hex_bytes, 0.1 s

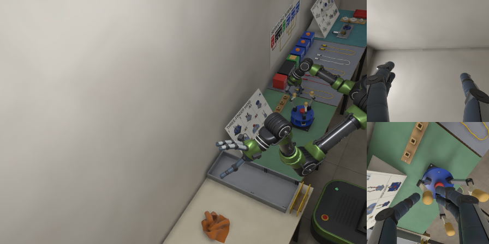R 447 1536 1561, 6 100 -1, 100 -6 2, 30, tips 0 -24 145, 12 23 147, -12 23 147. L -45 926 654, -92 -12 -37, -7 98 -17, 126, tips 0 75 145, 12 -74 147, -12 -74 146. Base. Camera 2592, -15 72 68, 98 20 0

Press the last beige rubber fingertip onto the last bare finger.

7FD81A7FF800800800C2B800800800800800800800800800800800800800800800000800800800800800800800800800800800800
